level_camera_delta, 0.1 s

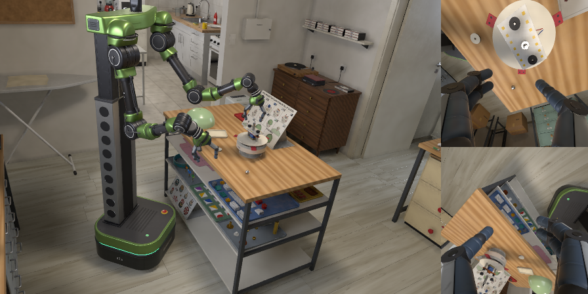R 7 878 1544, 26 95 18, -97 25 7, 72, tips 0 -45 145, 12 44 147, -12 44 147. L 271 827 1969, -6 100 -7, 99 5 -9, 71, tips 0 44 145, 12 -44 147, -12 -43 146. Base. Camera 1093, 4 47 88, 100 -9 0

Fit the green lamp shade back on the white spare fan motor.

R513517527513485514501t500500500i500500500m500500500 L419536484486499500501t500500500i500500500m500500500 B500500500
